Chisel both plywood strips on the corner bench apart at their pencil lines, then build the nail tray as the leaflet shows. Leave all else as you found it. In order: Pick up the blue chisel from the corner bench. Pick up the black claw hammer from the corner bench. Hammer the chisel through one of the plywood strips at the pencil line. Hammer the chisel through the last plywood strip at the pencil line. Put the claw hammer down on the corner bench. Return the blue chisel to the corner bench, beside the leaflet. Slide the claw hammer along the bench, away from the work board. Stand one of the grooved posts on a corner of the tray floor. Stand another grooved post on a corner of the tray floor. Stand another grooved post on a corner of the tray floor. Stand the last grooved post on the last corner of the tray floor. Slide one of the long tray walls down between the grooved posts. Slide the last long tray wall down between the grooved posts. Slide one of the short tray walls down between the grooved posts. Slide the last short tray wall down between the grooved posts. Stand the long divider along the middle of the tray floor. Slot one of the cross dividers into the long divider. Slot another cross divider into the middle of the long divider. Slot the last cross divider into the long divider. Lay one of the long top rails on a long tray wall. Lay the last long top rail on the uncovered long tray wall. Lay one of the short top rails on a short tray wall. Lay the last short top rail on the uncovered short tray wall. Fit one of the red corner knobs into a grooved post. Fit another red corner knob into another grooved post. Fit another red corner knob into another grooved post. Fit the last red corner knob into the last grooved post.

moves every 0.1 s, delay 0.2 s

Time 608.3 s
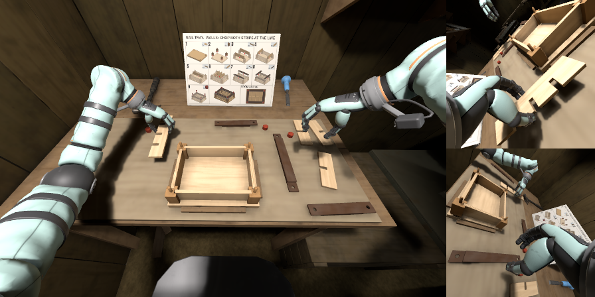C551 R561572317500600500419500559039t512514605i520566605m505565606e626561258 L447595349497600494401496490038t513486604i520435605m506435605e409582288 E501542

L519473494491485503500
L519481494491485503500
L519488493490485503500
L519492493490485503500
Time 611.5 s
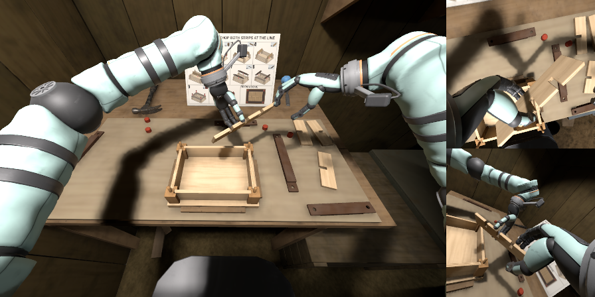C551 R537559326455589503433464565039t512513605i520566605m505566606e614573271 L513571326557545432523411461038t514486605i520435605m506435605e433543302 E501542

R487502502501501505500 L506497495496494501500
L502498497498497501500
hold
hold
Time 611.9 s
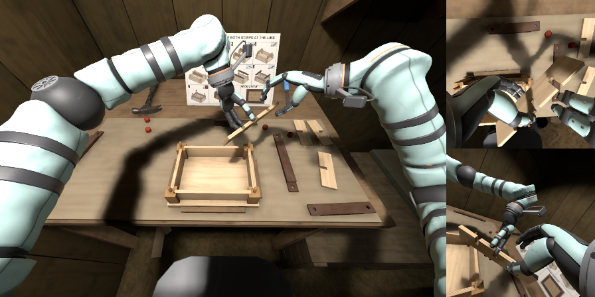C551 R531559328448585505437457565039t512513605i520566605m505566606e611577273 L516570324563542435530409470038t514486605i520435605m506435605e435541302 E501542

R495507500500500502500t501505500i500497500m500496500
R491517501500500504500t501507500i500495500m500494500
R487522502i500495500
R484522501t500505500i500495500m500494500
